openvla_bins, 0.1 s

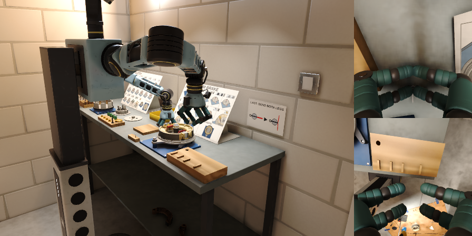R 66 31 1031, 0 96 29, 70 20 -68, 20, tips 19 -18 109, 19 18 109, -19 18 108, -19 -18 109. L -59 78 1597, 0 96 29, 91 -11 39, 0, tips 19 6 108, 19 -6 108, -19 -8 109, -19 7 109. Base. Camera 527, 0 -96 -29

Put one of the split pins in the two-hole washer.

128 128 128 128 128 128 45 128 128 128 128 128 128 128 128 128 128 128 128 128 126 127 128 128 128 0 128 128 128 128 128 128 128 128 128 128 128 128 128 128 128
